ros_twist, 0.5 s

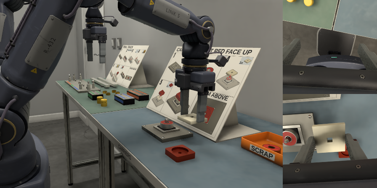R 506 -335 87, 0 1 -100, -9 -100 -1, 57. L 415 106 215, 0 0 -100, 0 -100 0, 110. Camera 36 -797 275, 54 82 -20, 84 -55 1

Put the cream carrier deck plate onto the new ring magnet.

right_twist: {linear: {x: -0.006, y: 0.122, z: 0.002}, angular: {x: 0.00, y: 0.00, z: -0.02}}
right_gripper: {position: 0.051}
left_twist: {linear: {x: 0.000, y: 0.000, z: 0.000}, angular: {x: 0.00, y: 0.00, z: 0.00}}
left_gripper: {position: 0.110}
